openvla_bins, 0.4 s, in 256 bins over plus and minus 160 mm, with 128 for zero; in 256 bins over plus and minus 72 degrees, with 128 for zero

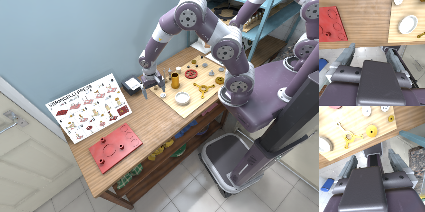R 430 -298 1052, 12 60 79, 90 -39 16, 94. L -26 -73 911, 12 60 79, 90 -39 16, 94. Base. Camera 948, -12 -60 -79

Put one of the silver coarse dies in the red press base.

128 127 129 128 128 128 255 128 127 129 128 128 128 255 118 134 124
